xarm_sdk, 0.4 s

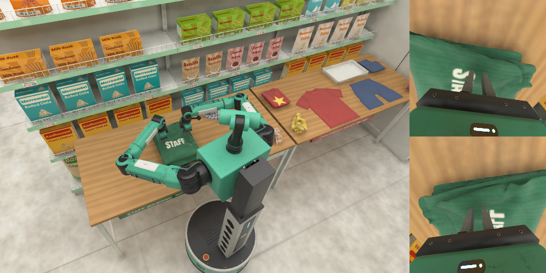R 579 -35 894, 1 9 -100, -99 16 0, 19. L 608 126 893, -1 -9 -100, 99 -16 0, 19. Base. Camera -471 596 2359, 50 -39 -77, -57 -82 4
right.set_servo_cartesian([578.8, -35.1, 893.9, 180.0, 4.9, -99.4])
right.set_gripper_position(145)
left.set_servo_cartesian([608.4, 126.2, 892.9, 179.9, 5.1, 80.5])
left.set_gripper_position(149)
base.move(0.0, 0.0, 0.0)

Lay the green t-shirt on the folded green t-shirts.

right.set_servo_cartesian([636.5, -44.7, 883.9, 179.9, 5.0, -99.4])
right.set_gripper_position(75)
left.set_servo_cartesian([665.6, 120.1, 882.5, 179.8, 5.0, 80.5])
left.set_gripper_position(79)
